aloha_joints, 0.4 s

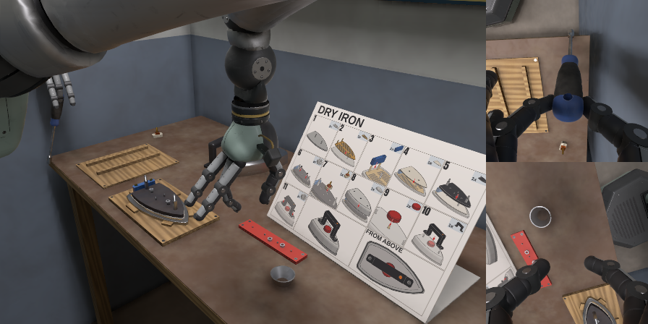R joints 125 63 -133 134 -72 4 1, 380 -310 189, 0 0 -100, -90 43 0, 36, tips 0 -28 145, 23 102 130, 0 26 146, -23 102 129. L joints 117 72 -122 94 -83 7 4, 477 505 206, 0 0 -100, 29 96 0, 21, tips 0 21 144, 23 -78 145, 0 -17 146, -23 -78 145. Torso joints 784. Base. Camera -101 -686 550, 70 57 -43, 63 -78 -1
[2.050, 1.256, -2.135, 1.645, -1.451, 0.130, 0.067, 0.16, 0.000, 0.021, 0.144, 0.023, -0.078, 0.145, 0.000, -0.017, 0.146, -0.023, -0.078, 0.145, 2.187, 1.104, -2.317, 2.334, -1.257, 0.063, 0.009, 0.29, 0.000, -0.028, 0.145, 0.023, 0.102, 0.130, 0.000, 0.026, 0.146, -0.023, 0.102, 0.129, 0.784, 0.000, 0.000, 0.000]

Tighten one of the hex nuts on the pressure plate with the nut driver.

[2.196, 1.340, -2.264, 1.734, -1.471, 0.117, 0.062, 0.05, 0.000, 0.016, 0.143, 0.023, -0.080, 0.143, 0.000, -0.009, 0.144, -0.023, -0.081, 0.144, 2.184, 1.103, -2.317, 2.333, -1.255, 0.061, 0.009, 0.29, 0.000, -0.028, 0.145, 0.023, 0.102, 0.129, 0.000, 0.026, 0.146, -0.023, 0.103, 0.129, 0.785, 0.000, 0.000, 0.000]
